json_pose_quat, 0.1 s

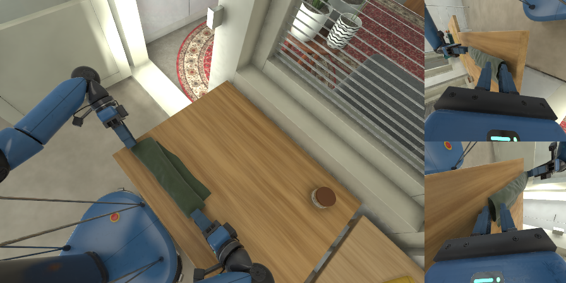R 355 -161 31, 0 84 -54, 0 54 84, 24. L 331 154 38, 0 -84 -54, 24 52 -82, 21. Base. Camera 293 -200 679, 35 27 -90, 76 -65 9
{"right": {"position": [0.355, -0.161, 0.031], "rotation": [0.002, -0.001, -0.878, -0.478], "gripper": 0.024}, "left": {"position": [0.331, 0.154, 0.038], "rotation": [0.057, 0.108, 0.871, -0.475], "gripper": 0.021}, "base": [0.000, 0.000, 0.000]}

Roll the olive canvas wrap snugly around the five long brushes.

{"left": {"position": [0.339, 0.155, 0.037], "rotation": [0.042, 0.079, 0.874, -0.477], "gripper": 0.026}}
